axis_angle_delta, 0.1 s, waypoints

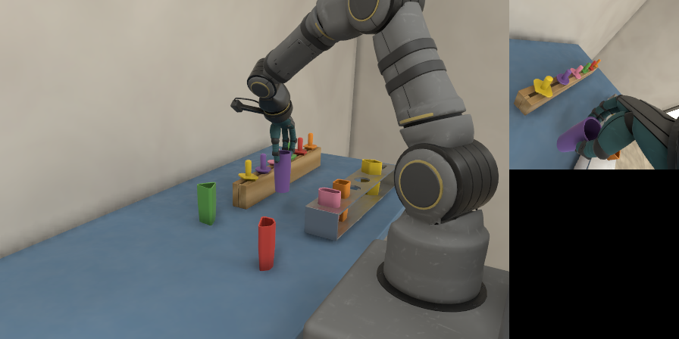R 453 -270 166, 0 0 -100, 2 -100 0, 37, tips 13 14 105, 20 63 105, 6 63 105. Base. Camera -25 620 452, 50 -81 -30, -85 -53 1

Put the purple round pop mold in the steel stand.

position: -9.0 -13.9 2.0; rotation: -0.03 0.04 -1.00 6.7; gripper: 3.5; thumb: 0.0 0.3 0.0; index: 0.0 0.0 0.0; middle: 0.0 -0.2 0.0
base: 0.1 0.0 0.0
